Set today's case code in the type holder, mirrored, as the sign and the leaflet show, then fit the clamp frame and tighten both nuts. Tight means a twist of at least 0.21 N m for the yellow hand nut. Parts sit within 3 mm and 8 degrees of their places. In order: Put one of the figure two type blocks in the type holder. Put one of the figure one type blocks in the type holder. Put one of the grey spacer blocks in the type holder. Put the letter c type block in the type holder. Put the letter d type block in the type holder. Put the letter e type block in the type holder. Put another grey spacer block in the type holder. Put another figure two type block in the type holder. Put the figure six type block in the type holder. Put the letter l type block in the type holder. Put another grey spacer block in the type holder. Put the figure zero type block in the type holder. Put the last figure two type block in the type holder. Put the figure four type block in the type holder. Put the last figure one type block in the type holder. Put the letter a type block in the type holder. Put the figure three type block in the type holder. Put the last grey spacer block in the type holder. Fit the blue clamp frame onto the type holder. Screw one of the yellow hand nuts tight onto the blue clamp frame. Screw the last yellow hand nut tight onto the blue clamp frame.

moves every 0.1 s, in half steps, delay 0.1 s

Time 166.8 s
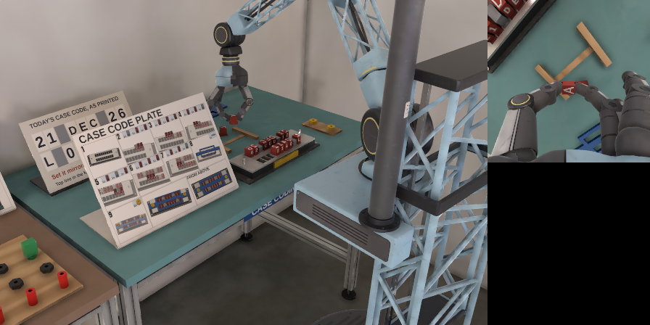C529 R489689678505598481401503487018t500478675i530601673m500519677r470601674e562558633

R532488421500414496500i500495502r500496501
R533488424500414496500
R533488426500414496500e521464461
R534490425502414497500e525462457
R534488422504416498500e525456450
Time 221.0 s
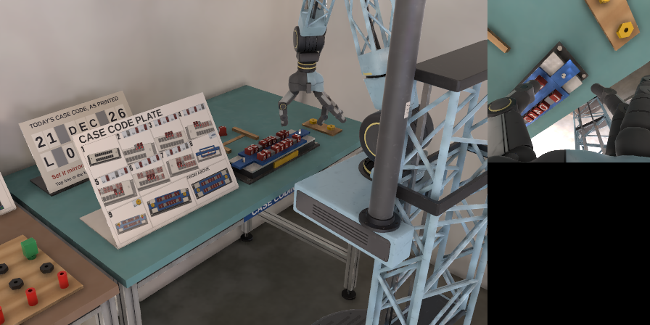C529 R550686664501600501600499510094t500434676i530625657m500552678r470624658e562529589

R570502572500446500500t500510500m500488500
R572506573500446500500t500510500m500488500
R571512570500446500500t500509500m500489500
R562520559500452500500t500509500m500495500
R544530543500466500500t500510500m500496500
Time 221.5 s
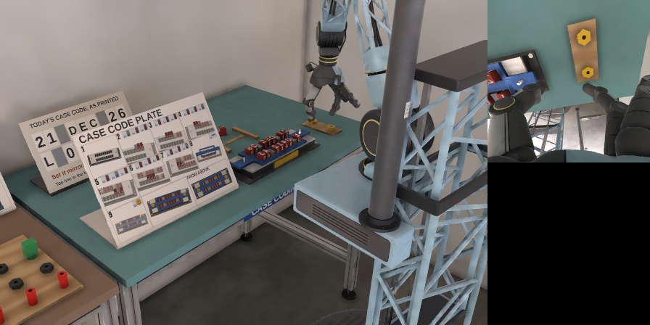C529 R569687683500600500581500558065t500447676i530625657m500535678r470624658e571534604

R524532525500480500500t500512500
R510528511t500512500
R502516504t500512500
R500506500t500504499i500499501m500492498r500499500
Rt500501500i500499500m500499500r500501499
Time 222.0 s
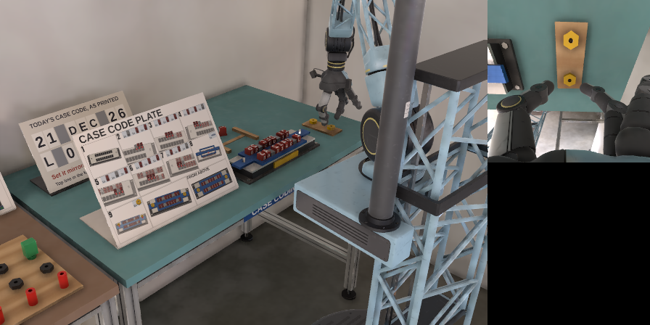C529 R576695690500600499569501572046t500462676i530625657m500531678r470624658e574539614

Rt500502500m500501500
Rt500503500i500501499r500505496
Ri500505496
Ri500505496r500502498
hold
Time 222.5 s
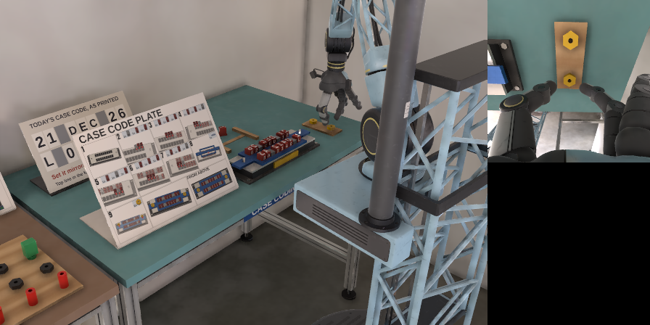C529 R576695690500600499570500572042t500465676i530622660m500531678r470624657e574539614

hold
R502520501500496500500
R503538502500494500500
R503538502500496500500
R502524501t500502500m500499500
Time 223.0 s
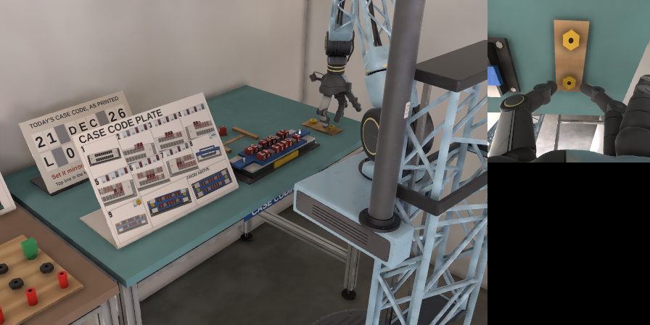C529 R576699690500600499568500573042t500466676i530623658m500531678r470625657e574541617

R501512498t500505500m500495500
R500506500t500509500m500492500
R500502500t500507500m500494500
Rt500504499i500500499m500494499r500498502
Rt500509497i500497502m500487496r500494505
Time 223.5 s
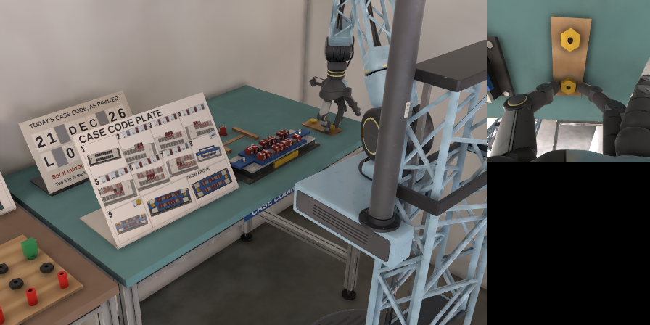C529 R576702691500600500568500574032t500471676i530623658m500527678r470625657e573542619

Rt500514495i500494505m500479493r500493506
Rt500515495i500493506m500480493r500493506
Rt500516495i500494504m500480493r500492506
Ri500495503m500481493r500492506
R500496500i500496503r500492506
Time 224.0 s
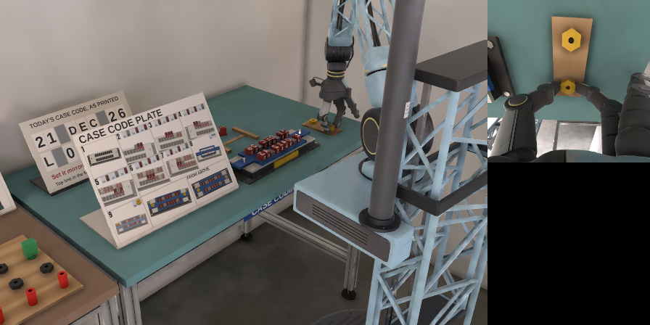C529 R576702690500600500568500574025t500473676i530613667m500521677r470617664e574542619

R500492500i500493505r500492505
R500486500i500493504r500493505
R499482497t500513495i500498501m500484494r500496503
R494474494500506500500t500508498i500501499m500490497r500496502
R484464487500514500500t500506498i500498501m500493498r500501499
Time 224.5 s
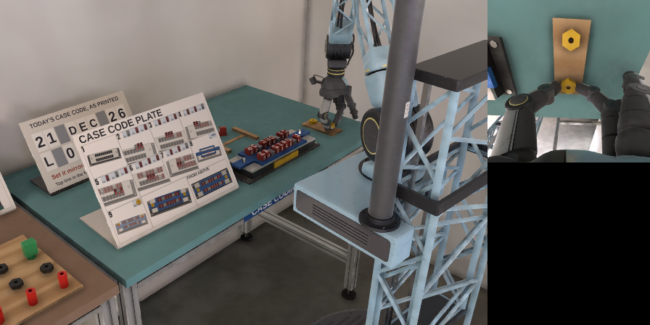C529 R576700690500600500568500574025t500474675i530604673m500522677r470607671e574541617

R461464468500530500500t500507498m500491497
R440470449500546500500t500509498m500488496
R428474442500554500500t500510497i500497501m500485495
R428476439498554499500t500512496i500498501m500481493e464478441
R428478439498554499500t500513495i500497501m500479492
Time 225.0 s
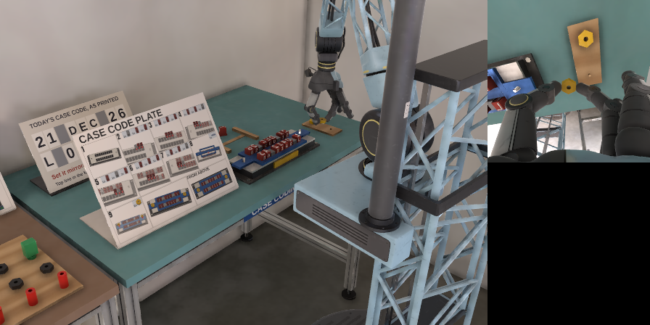C529 R566692682500600500585500552026t500474676i530602673m500523677r470602674e567535604

R428478439500554500500t500514495i500496502m500478492
R438484445500548500500
R452496457498540499500i500497501
R471508474497526501500
R488516490
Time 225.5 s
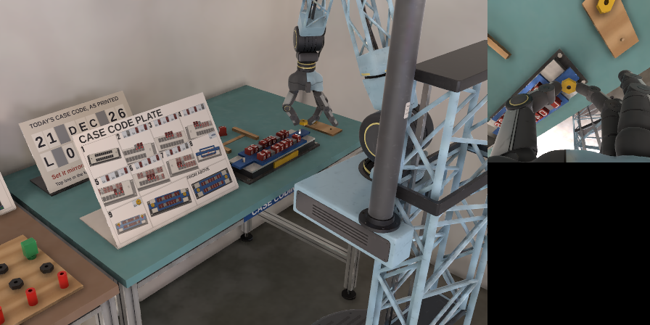C529 R547687665501600500600499502025t500475675i530597676m500523677r470602674e558530590

R500512500i500498501
R502506501t500509497m500485495
Rt500505498i500498501m500491497r500505497
Rt500505499
hold
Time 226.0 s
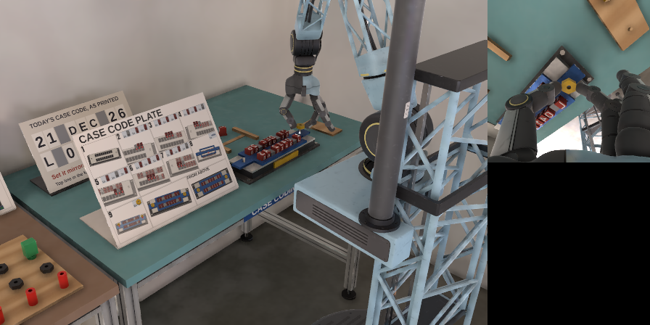C529 R546689664500600500600500498025t500475675i530594677m500523677r470603674e557531591

Rr500503498
hold
hold
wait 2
R498502499
R500504500
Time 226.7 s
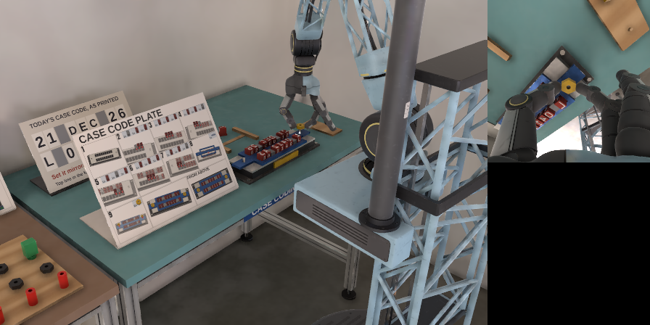C529 R546689664500600500600500499026t500474676i530594677m500523677r470606672e557531591

R500506500
R500508500
R500508500
R501508498
R501508498
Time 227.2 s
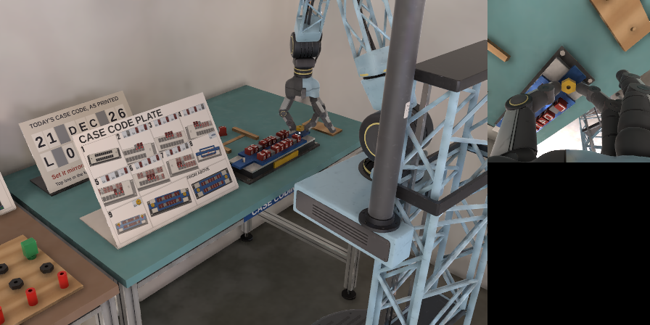C529 R545691664500600499600500499026t500474676i530594677m500523677r470606672e556532592

hold
hold
R500500500t500509497i500501500m500488496
hold
Rt500510497m500487496
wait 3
R500500500500528500500t500507498m500490497
R500502500500554500500
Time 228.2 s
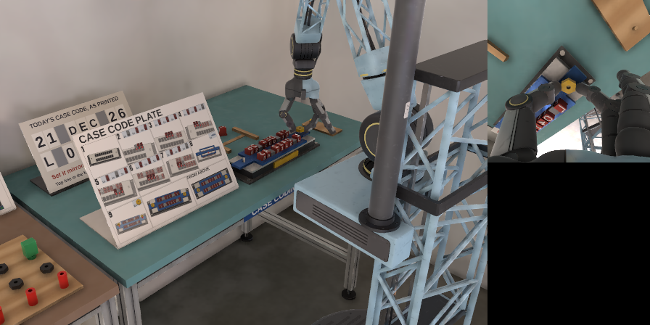C529 R545692664500600499600500499025t500474676i530595677m500523677r470606672e556532593

R502502501500564500500t500508498m500489497
R502502501500564500500t500509497m500487496
R502502501500564500500t500511496m500485495
R501504503501560498500t500513496m500483494
R498502506501538498500t500514495m500481493
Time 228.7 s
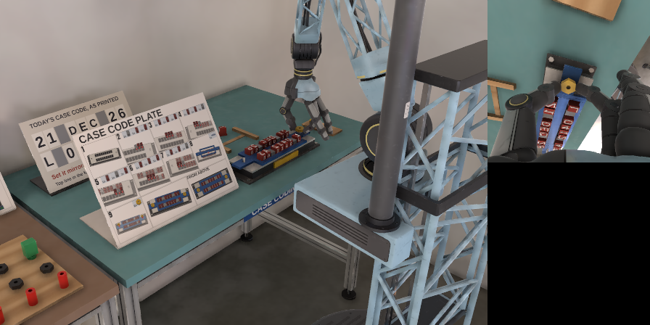C529 R545692664499600500583500445025t500474676i530595677m500522677r470606672e550534591

R496502507t500516495m500478492
Rt500515495
R498502506t500513495
Rm500477491
hold
